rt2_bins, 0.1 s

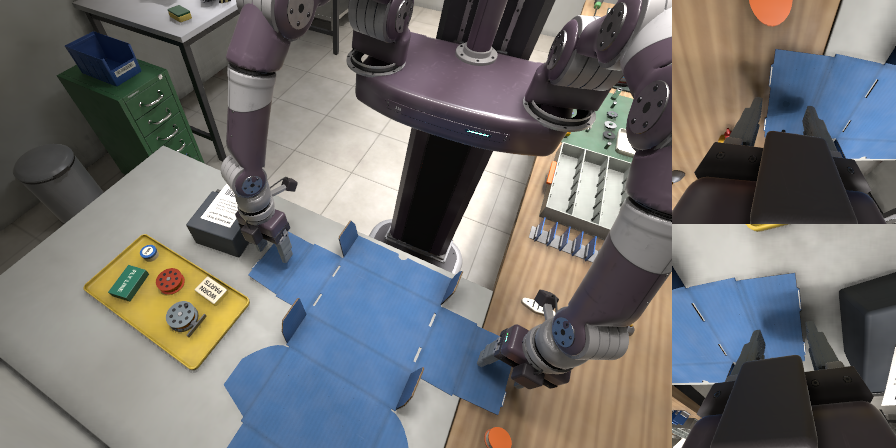R 456 -238 38, 1 12 -99, -4 -99 -12, 60. L 478 268 37, -1 -12 -99, -4 -99 12, 60. Base. Camera 773 83 710, -53 -28 -80, -46 89 0

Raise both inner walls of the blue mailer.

0 128 131 125 130 128 128 92 128 125 125 126 129 128 92 128 128 128
